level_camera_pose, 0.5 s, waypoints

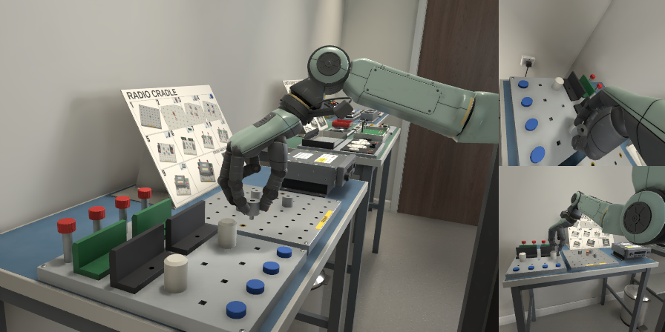R 18 232 667, -2 100 -2, -97 -2 -22, 17, tips 19 38 148, 31 73 150, 8 74 150, -13 52 67. Base. Camera 1157, 1 24 97, 100 -5 0
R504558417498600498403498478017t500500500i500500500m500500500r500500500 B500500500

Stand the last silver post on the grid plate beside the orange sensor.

R515562447498600500401498487002t502518495i499492497m499491496r500499500
